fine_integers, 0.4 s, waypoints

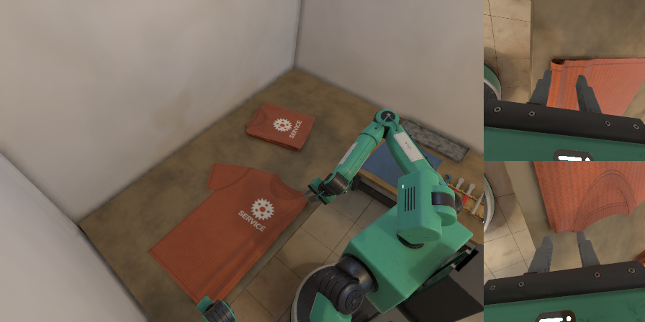R 446 -22 73, 41 9 -91, 89 20 42, 37. L 303 608 74, 41 9 -91, 89 19 42, 37. Base. Camera 10 610 1242, 53 -33 -78, -56 -83 -3
44631,-2219,7292,17710,22111,4867,3698,30321,60794,7385,17758,22078,4875,3683,0,0,0

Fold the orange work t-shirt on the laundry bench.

47078,-1661,10857,18223,22752,3802,4098,32830,61287,10957,18279,22740,3783,4083,-1,-2,0
